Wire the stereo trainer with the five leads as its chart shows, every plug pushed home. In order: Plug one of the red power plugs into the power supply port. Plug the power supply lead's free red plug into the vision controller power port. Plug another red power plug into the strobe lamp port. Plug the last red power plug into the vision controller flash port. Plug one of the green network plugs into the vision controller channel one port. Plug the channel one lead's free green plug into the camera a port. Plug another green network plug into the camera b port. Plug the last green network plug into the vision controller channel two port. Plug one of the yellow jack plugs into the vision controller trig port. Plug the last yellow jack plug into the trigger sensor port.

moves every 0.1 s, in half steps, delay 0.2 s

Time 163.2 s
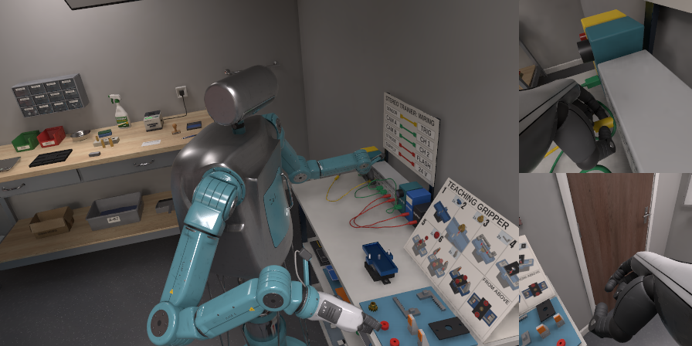C527 R533667398555570546565500424011t517528606i518566608m506543574e427667405 L605725638548588498525485404000t513464605i518442608m506455563e517678601

L522494499
L522498499
L522500499
L522502499
hold
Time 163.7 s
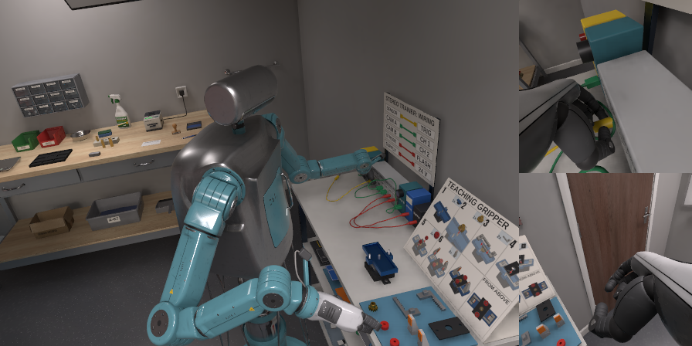C527 R533667397555570546565500424011t517528606i518566608m506543574e427667405 L605725638548588499525485404000t512464604i518442608m506455563e517678601

L521502500
L521498500
L521496500500502500500e513490507
hold
hold
hold
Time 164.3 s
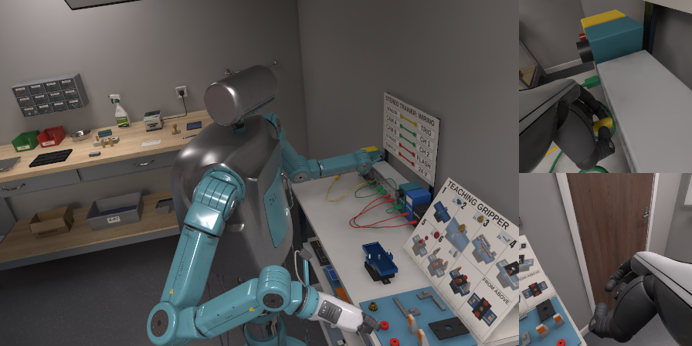C527 R533667397555570546565500424011t517528606i518566608m506543574e427667405 L605725638547588499525485404000t512464604i518442608m506455563e517677601

L513496499
L506496499
L499498498
L495498498
hold
L497500499
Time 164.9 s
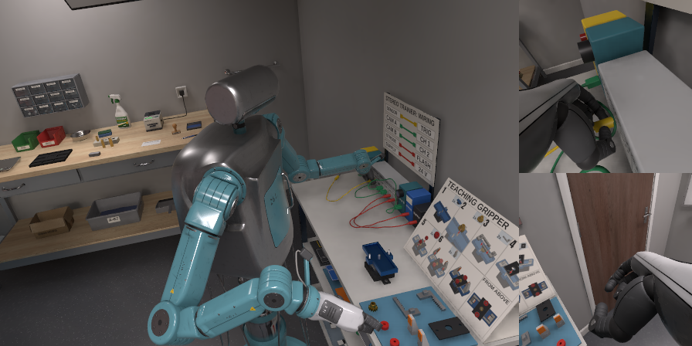C527 R534667398555570546565500424011t517528606i518566608m506543574e427667405 L605725638548588499524485404000t514464605i518442608m506455563e516678602

hold
hold
L490498499
L486498496
L495498498
L507498501
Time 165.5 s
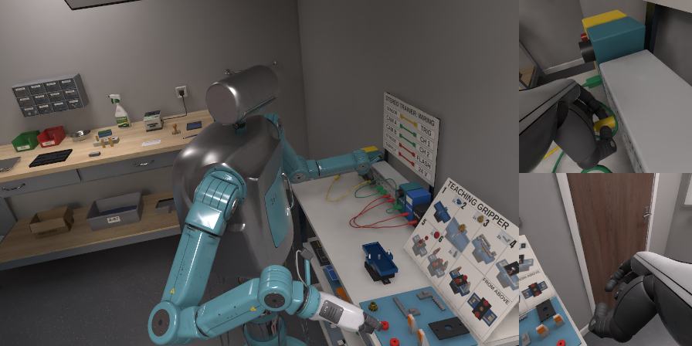C527 R534667398555570546565500424011t517528606i518566608m506543574e427667405 L604725638548588498524485404001t515464605i518442609m506455563e514678602

L514498501
L519498501t506477485i505524482m500500499
L522498502i506524482
L522496502t508476484i506525480
L521496500i506525481
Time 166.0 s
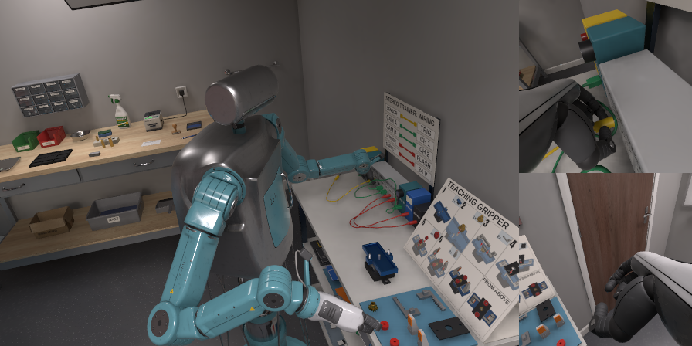C527 R533667398555570546565500424011t517528606i518566608m506543574e427667405 L605725638547588498525485404000t513464605i518442609m506455563e516677601

hold
hold
L521494500
L522492502
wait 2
L521494500
L521498500
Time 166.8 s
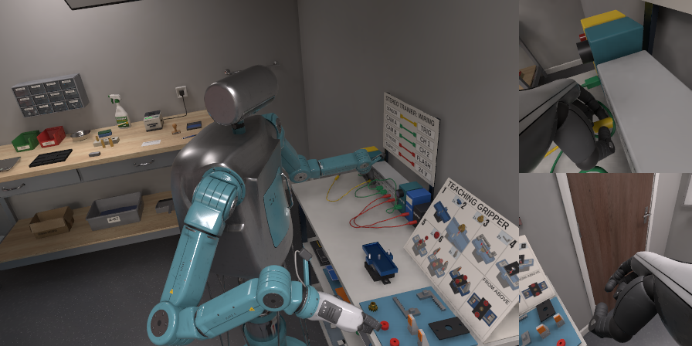C527 R533667397555570546565500424011t517528606i518566608m506543574e427667405 L605725638547588499525485404000t512464605i518442608m506455562e517677601

L523500501
L522502502
L521502500
hold
L521500500
L521496500
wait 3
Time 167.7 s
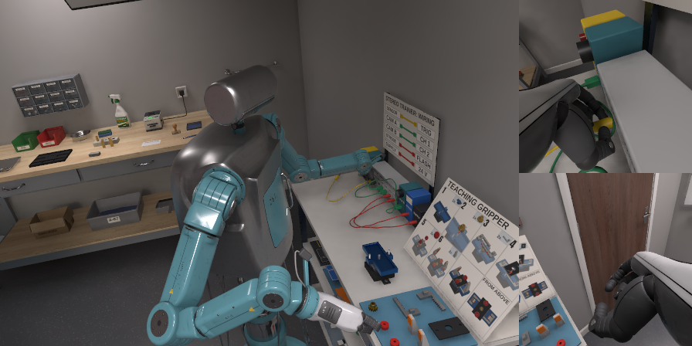C527 R533667397555570546565500424011t517528606i518566608m506543574e427667405 L605726638547588499525485404000t513464604i518442608m506455562e517677601

L514496501
L507496501
L500498500
L496498500
L496498500
hold
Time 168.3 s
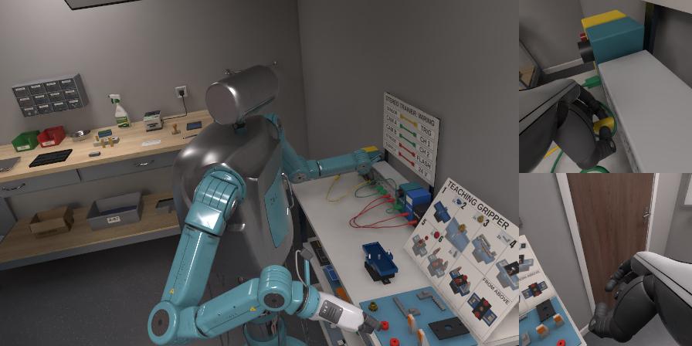C527 R534667398555570546565500424011t517528606i518566608m506543574e427667405 L605725638548588498524485404000t514464605i518443608m506455562e516678601

Lt506477486i505523483
Lt507475484i506525481
hold
Lt506478486i505523483m500500501
Lt504489496i502511492m500501505
Lt503503500i499496498m500502510
Lt503509502i499491499m500500508
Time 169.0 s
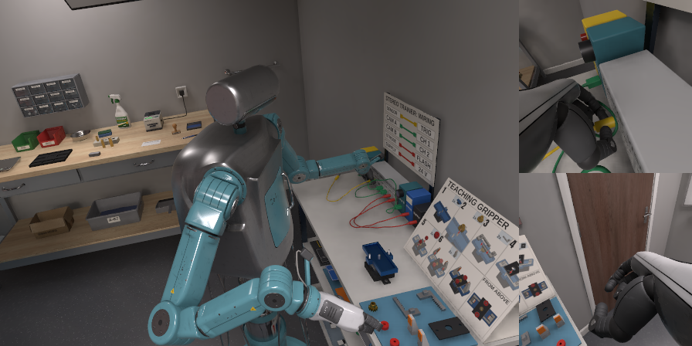C527 R534667398555570546565500424011t517528606i518566608m506543574e427667405 L604725638548588498524485404001t514464605i519443609m506455562e515678602

Lt503510502i499490499m500500506
Lt502509502i499491500m500501503
Lt500502500i499494500m500500502
Lt500499499i500496500m500500502
L500502500498502501500i500498500
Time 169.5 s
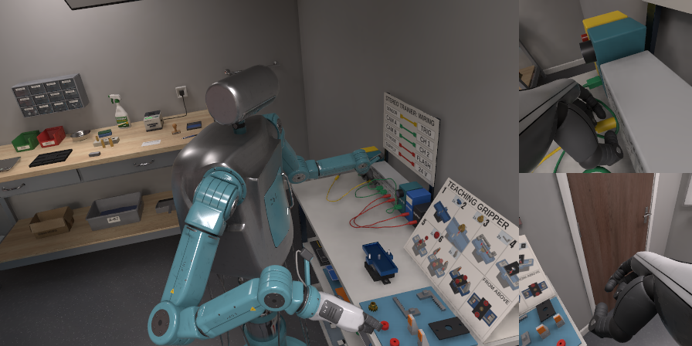C527 R534667398555570546565500424011t517528606i518566608m506543574e427667405 L604725638548588498524485404015t517474607i517433607m506456572e515678602

L498502501499506503500t500495498i500504499m500500499
L497502499498508505500t500493497i501507498m500500497
L497500499498508508500t500493498i501508498
L499500498498508505500t501494498i501507498m500500497
L500500500t500505502i499496503m500500502
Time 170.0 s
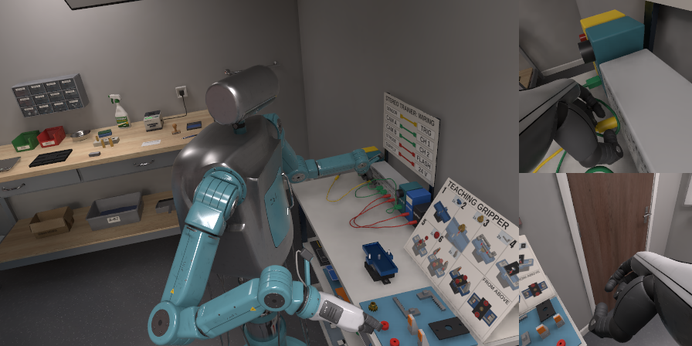C527 R534667398555570546565500424011t517528606i518566608m506543574e427667405 L604725638546589496521485403011t517470605i517433606m506457572e514678603

Lt500508502i499494503
Lt499509503i499493503m500500502
Lt500498501i500504501m500500503
Lt500496500m500500502
Li501506499
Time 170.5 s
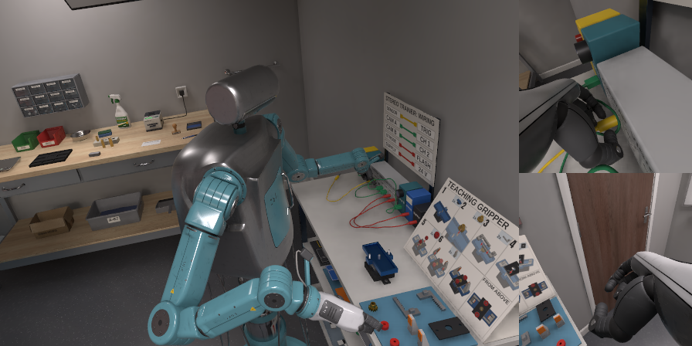C527 R534667398555570546565500424011t517528606i518566608m506543574e427667405 L603725638544590494518485403015t517474607i517433608m506457572e514677603

Lt500496499i501506499
Li501506500
Lt500498500
Lt500502500i500501500
Lt501496498i501505497m500500499
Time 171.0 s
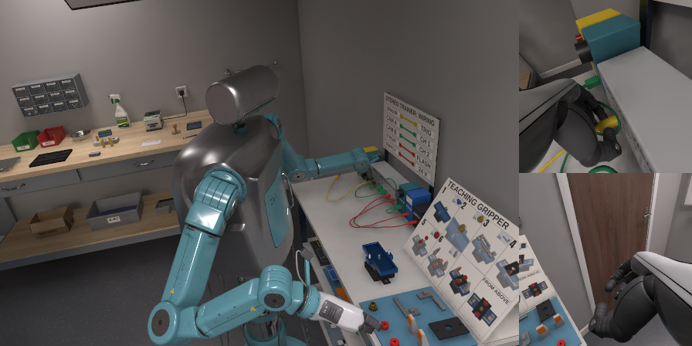C527 R534667398555570546565500424011t517528606i518566608m506543574e427667405 L603725638544590494518485403004t517468606i518441609m506457574e514677603

Lt501491496i502509494m500500497
Lt501488495i502512493
Li502511494m500500497
Lm500500497
Lm500500497
Lm500500497
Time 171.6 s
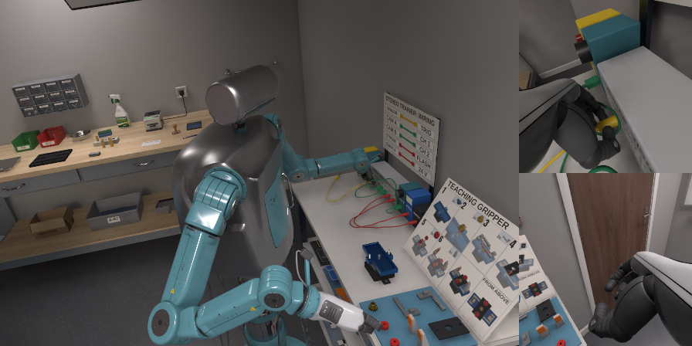C527 R534667398555570546565500424011t517528606i518566608m506543574e427667405 L603725638544590494518485403002t518467606i518443607m506457571e514677603

Lt501490495i501512494m500500497
L499500498t502487493i502514492m500500497
L494500497t503480488i504521486m500500497
L489500497t503476484i506524482
L498498497t503475484i506524482m500499498
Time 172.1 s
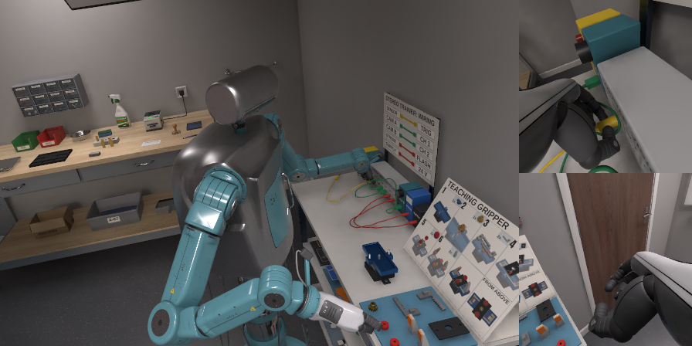C527 R534667398555570546565500424011t517528606i518566608m506543574e427667405 L603725637544590494518485403002t518466606i518443608m506457566e514677603

L508498498t503475483
L516498500i506524481
L522498502m500499499
L523498501
L523496501
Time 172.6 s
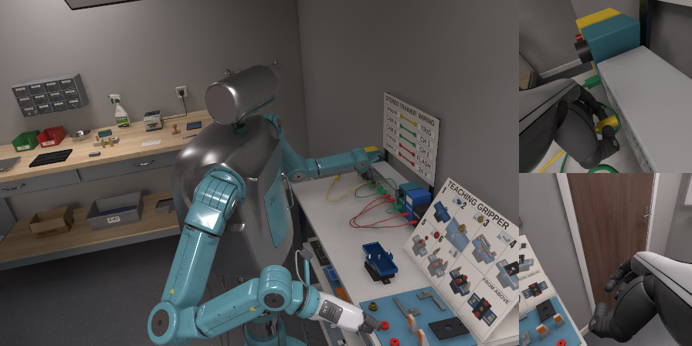C527 R533667398555570546565500424011t517528606i518566608m506543574e427667405 L603725637543590494519485403001t517465606i518443608m506456564e515677603

L523496501
hold
hold
hold
L523494501
L523492501
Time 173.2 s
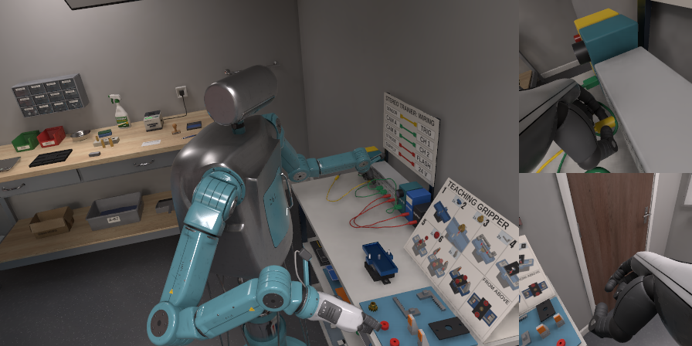C527 R533667397555570546565500424011t517528606i518566608m506543574e427667405 L604725638543590495519485403001t515465605i518443608m506455563e516677603

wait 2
L523494501
L523498501
L523500501
L522502499
L522504499
L522502499500502500500
L522500499
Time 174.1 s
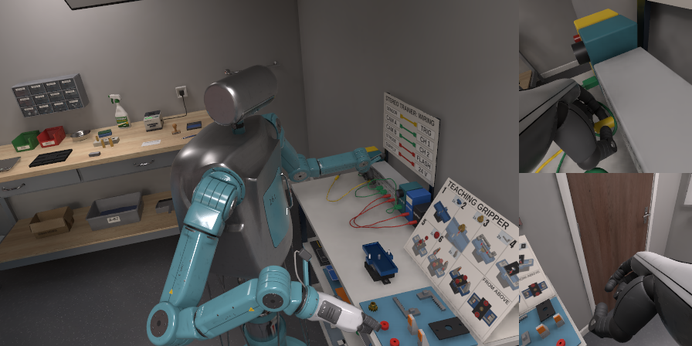C527 R533667397555570546565500424011t517528606i518566608m506543574e427667405 L605726638543590495519485403001t515465605i518443608m506455563e517677602

L522496499
hold
hold
L513498499
L507498501e496496509
L500498500
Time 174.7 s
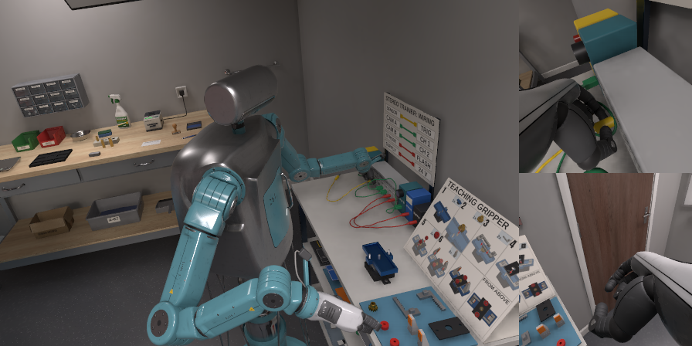C527 R533667397555570546565500424011t517528606i518566608m506543574e427667405 L605726638543590495520485403001t515464605i518443608m506455563e517677602

L495498498
hold
L497500499
hold
hold
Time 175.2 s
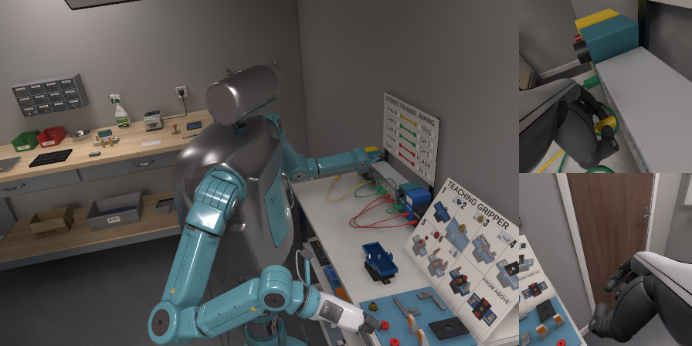C527 R534667398555570546565500424011t517528606i518566608m506543574e427667405 L604725638543590494518485403001t517465606i518443608m506455563e515677604

L490500499
L479500496
L469500494
L460500495
L450502493
L452502497501500502500
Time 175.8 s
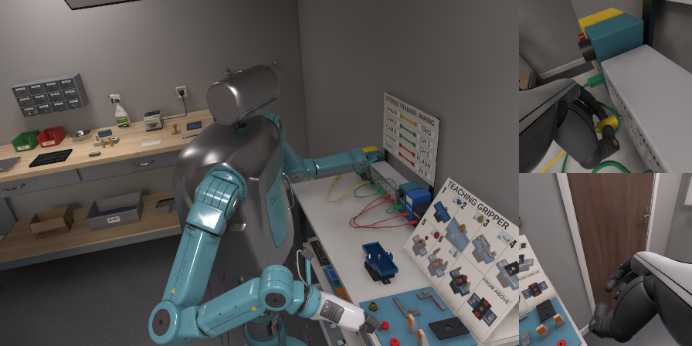C527 R534667398555570546565500424011t517528606i518566608m506543574e427667405 L601725637543590494518485403002t518465606i518443608m506455563e512678604

L450508505502500508500
L445512512504500511500
L441514517506500515500e463496516
L439516518504500516500e464494518
L440514520503500514500
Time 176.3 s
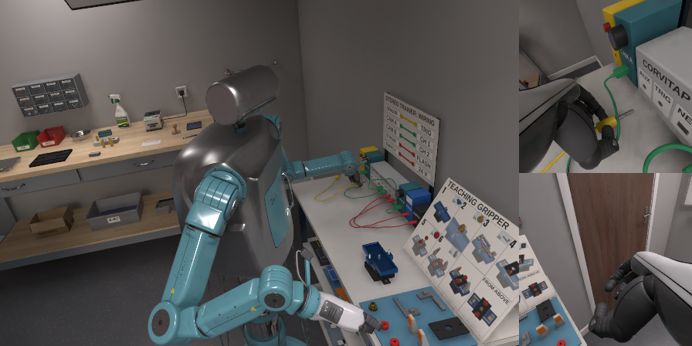C527 R534667398555570546565500424011t517528606i518566608m506543574e427667405 L586727638538592496519488402001t517465606i518443608m506455563e501680606

L439512523504500511500
L438508523503500510500
L439508523502500508500
L447506520501500506500
L459506516501502506500e467490511
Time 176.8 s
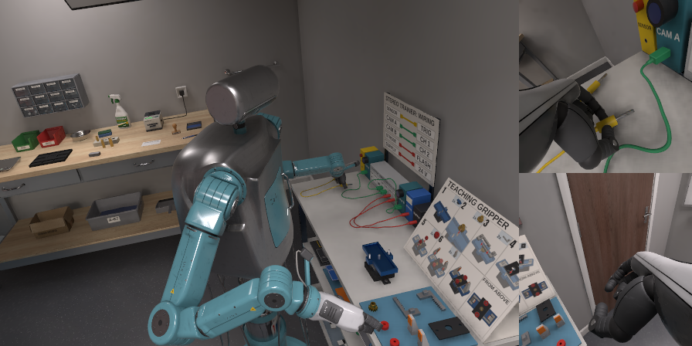C527 R534667398555570546565500424011t517528606i518566608m506543574e427667405 L568731645527596500520494402001t517465606i518443608m506455563e487678610

L475504509e482492508
Le493496504
hold
hold
L503476496500500491500t504477485i506524482
L506452490497500483500i505524483
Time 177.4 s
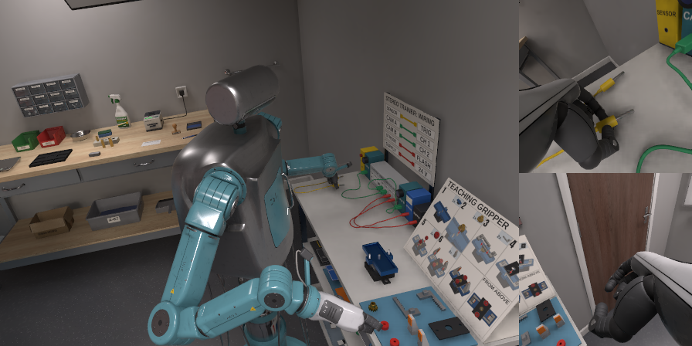C527 R534667398555570546565500424011t517528606i518566608m506543574e427667405 L562731647525597500519495402001t517465606i518443608m506455563e483676611

L516442484495500480500t503478486i505523484
L531446478495500480500t503479487
L554466470494500485500e530506497
L575488462493500492500i505522484e562510495
L581500464495500498500e576510492
